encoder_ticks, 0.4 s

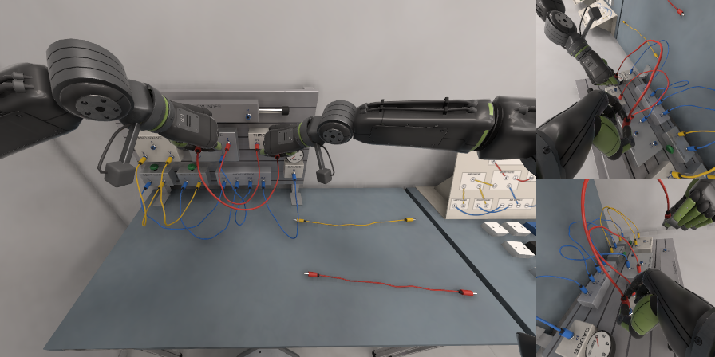R joints 118 34 -112 102 88 -28 -28, 564 -25 1151, 68 2 -73, 0 100 3, 3, tips 17 33 107, 18 57 108, 7 45 62, -11 43 56, -22 42 51. L joints 114 53 -83 120 83 -71 -23, 476 161 1227, 65 31 -69, -24 95 21, 3, tips 17 -32 107, 19 -56 109, 6 -45 64, -11 -43 57, -22 -42 52. Torso joints 465. Base. Head 0 40. Camera 109 1 1443, 76 0 -65, 0 -100 0
3388,2434,775,3206,3053,1734,1733,3,17,33,107,18,57,108,7,45,62,-11,43,56,-22,42,51,3348,2651,1109,3417,2990,1237,1788,3,17,-32,107,19,-56,109,6,-45,64,-11,-43,57,-22,-42,52,465,0,0,2048,2048,2504

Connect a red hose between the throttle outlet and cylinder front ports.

3331,2398,814,3115,3157,1721,1594,0,17,37,105,20,52,104,7,46,63,-11,43,56,-21,42,51,3342,2658,1114,3400,3005,1246,1750,1,18,-34,105,20,-51,106,6,-45,64,-11,-43,56,-22,-42,52,465,0,0,2048,2048,2505
